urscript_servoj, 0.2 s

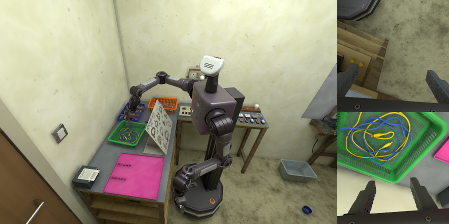R joints 92 48 -94 92 -69 -15 122, 613 -235 1009, 41 1 -91, -15 99 -6, 55. L joints -17 0 20 119 25 -105 -43, 323 369 840, 0 0 -100, 0 100 0, 110. Torso joints 776. Base. Camera 469 775 1818, -16 -79 -59, -98 19 0
servoj([1.6047, 0.8325, -1.6365, 1.5976, -1.2093, -0.2663, 2.1291]) # right
rq_move(126) # right
servoj([-0.3004, 0.0054, 0.3448, 2.0853, 0.4352, -1.8264, -0.7513]) # left
rq_move(0) # left
set_torso([0.776])
set_base([0.000, 0.000, 0.0000])

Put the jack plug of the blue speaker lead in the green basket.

servoj([1.6309, 0.8516, -1.6136, 1.6099, -1.2309, -0.2632, 2.1227]) # right
rq_move(33) # right
servoj([-0.2999, 0.0065, 0.3440, 2.0855, 0.4351, -1.8267, -0.7504]) # left
set_base([0.000, 0.000, -0.0003])
